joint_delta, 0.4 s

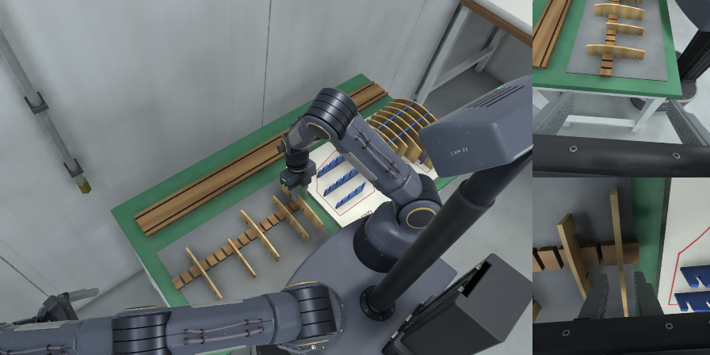R joints -39 62 -46 111 36 43 -16, 365 -145 56, -26 3 -97, -11 -99 0, 30. L joints 55 49 8 48 10 109 -142, 395 511 210, -9 -76 -64, -99 11 0, 110. Torso joints 507. Base. Camera -22 465 1191, 37 -42 -83, -69 -72 5

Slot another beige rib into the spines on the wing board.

R540537536487520459484500
